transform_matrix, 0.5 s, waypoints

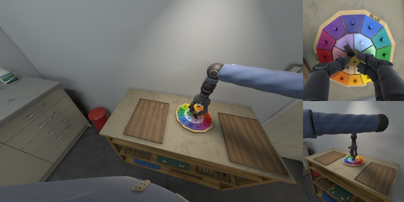R 744 -129 76, 0 0 -100, 28 96 0, 19, tips 0 -22 176, 15 20 178, -15 21 178. Base. Camera 134 24 714, 66 25 -70, 35 -94 0
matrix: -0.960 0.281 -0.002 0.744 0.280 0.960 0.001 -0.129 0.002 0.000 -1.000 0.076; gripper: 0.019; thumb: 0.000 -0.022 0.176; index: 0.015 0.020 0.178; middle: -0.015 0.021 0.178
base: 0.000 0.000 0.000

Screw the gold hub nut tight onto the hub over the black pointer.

matrix: -0.507 0.862 0.001 0.742 0.862 0.507 0.000 -0.128 0.000 0.001 -1.000 0.075; gripper: 0.005; thumb: 0.000 -0.016 0.174; index: 0.015 0.016 0.176; middle: -0.015 0.015 0.176
